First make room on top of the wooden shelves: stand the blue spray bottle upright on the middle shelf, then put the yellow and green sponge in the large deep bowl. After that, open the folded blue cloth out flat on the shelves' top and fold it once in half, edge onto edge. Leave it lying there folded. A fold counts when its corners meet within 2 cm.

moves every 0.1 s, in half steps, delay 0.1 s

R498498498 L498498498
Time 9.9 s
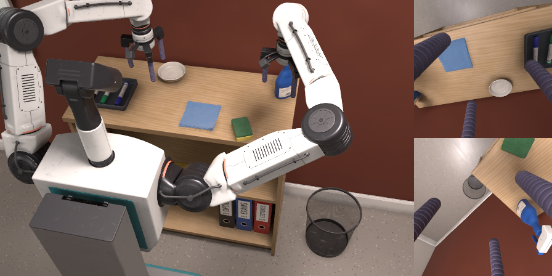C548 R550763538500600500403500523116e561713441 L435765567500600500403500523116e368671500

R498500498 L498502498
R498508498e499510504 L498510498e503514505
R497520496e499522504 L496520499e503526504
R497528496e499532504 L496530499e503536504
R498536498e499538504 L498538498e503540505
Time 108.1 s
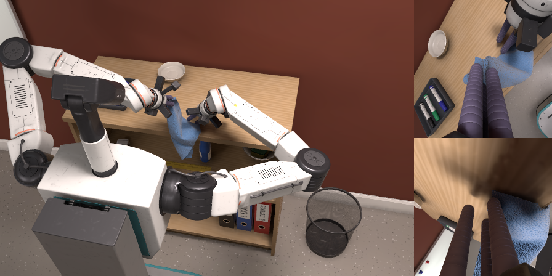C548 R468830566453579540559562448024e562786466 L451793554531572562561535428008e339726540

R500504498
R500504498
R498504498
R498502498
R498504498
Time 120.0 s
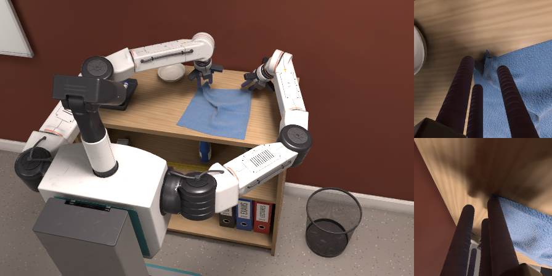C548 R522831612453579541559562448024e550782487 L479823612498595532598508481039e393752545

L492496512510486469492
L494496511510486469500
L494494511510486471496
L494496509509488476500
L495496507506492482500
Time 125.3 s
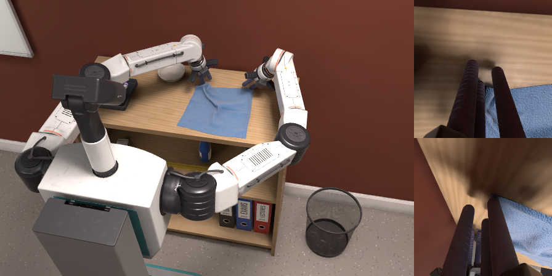C548 R524831613453579541559562448024e549781489 L480833626517593533598482500024e390761547

R506502507 L475502518
R506502507 L475502518
R506502507 L475502516
R506502507 L475502516
R506502507 L477502515
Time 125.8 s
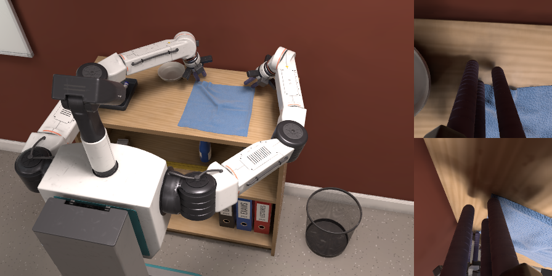C548 R526831615453579541559562448024e547781491 L474833631517593533598482500024e387761548

R503502505 L482502510
R501502504 L485500507
R500494502 L489494504
R500484500 L494484501e506506499
R498470498 L498470498e508500498
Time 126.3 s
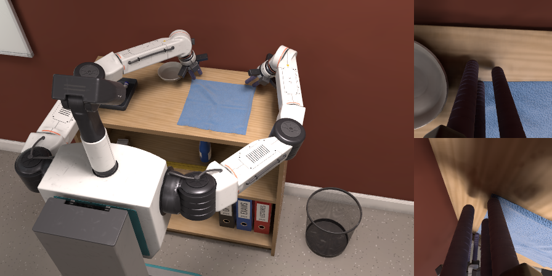C548 R527831617454579540559562448024e546780493 L470833634517593533598482500024e385761548

R497460496 L497460495e508490498
R497462496 L497462495e510492498
R495474497 L497476496
R496488499 L498488498
R498496498
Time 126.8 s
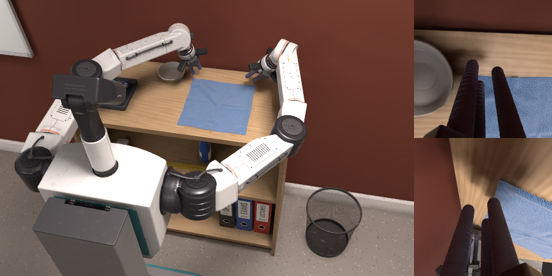C548 R527823617454579541559562448024e547777492 L470825634517593534598482500024e383758548

hold
hold
hold
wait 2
R495498497
hold
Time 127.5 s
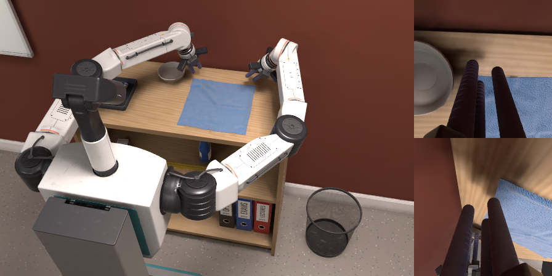C548 R527823617454579541559562448024e547777492 L470824634517593534598482500024e384758548

hold
hold
R499496486496504499503 L496500480495506503505
R500496473489510498509 L494500460489510506515
R503496458483516495500 L492500440484514512500
R503496446476518495506 L491500426481518514524
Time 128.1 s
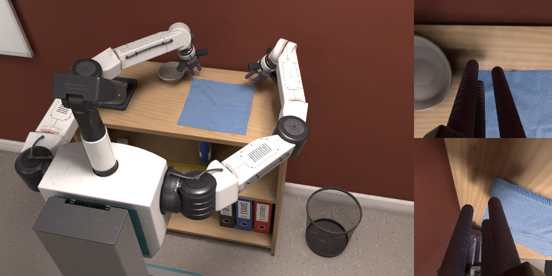C548 R527823614456581539558559444033e549776490 L470825630516594529599484497025e383757548

R504494444476520495500 L491502420479520515500
R504494444474522495506 L489502420477520517509e520510496
R504496442474520495500 L489504420477518517500
R504494444474520495505 L490506422479518515500
R504496444474520495500 L490512433484512512500
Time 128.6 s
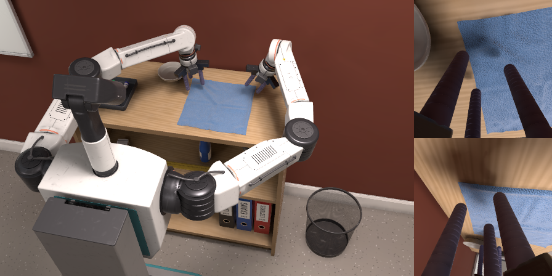C548 R529822600467590528547541422045e555771483 L468826609506600508598496481058e383756548

R502494442474520495506 L490520445491506506500
R502494442474520495500 L491520459495502503500
R503492446474520495504 L493516475498502500503e499518504
R501494455479516496500 L497512486498500500500
R499496467485510499500 L497510495
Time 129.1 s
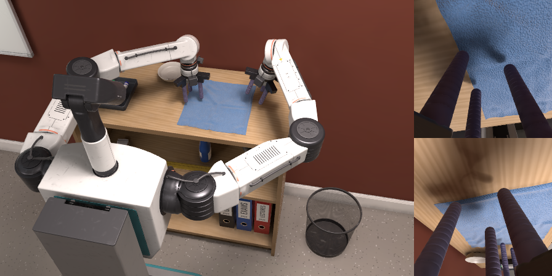C548 R531821584475596512531519407061e558766479 L467831596500600500597500475058e380757549

R500498482492506500500 L498512498500500500500
L498514498
L498512498
L498508498
L497502496500500500497
